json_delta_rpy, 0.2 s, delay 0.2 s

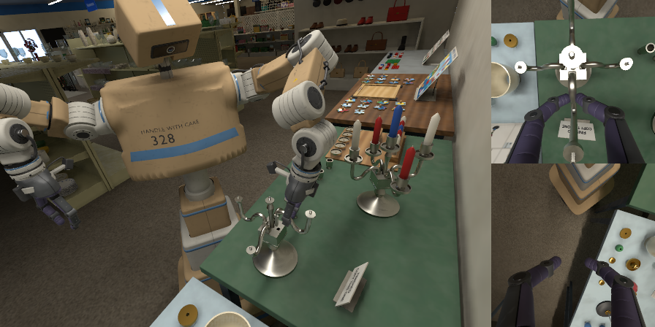R 288 -326 262, 0 0 -100, 62 78 1, 36, tips 0 -27 146, 0 26 146. L 437 206 193, -18 -15 -97, -63 78 0, 5, tips 0 11 146, 0 -11 146. Base. Camera 835 18 637, -83 19 -53, 30 95 -12

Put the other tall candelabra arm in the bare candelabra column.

{"left": {"position": {"x": -0.8, "y": 0.4, "z": -0.3}, "rotation": {"roll": 1.3, "pitch": -1.3, "yaw": -0.2}, "grip": 0.00}}
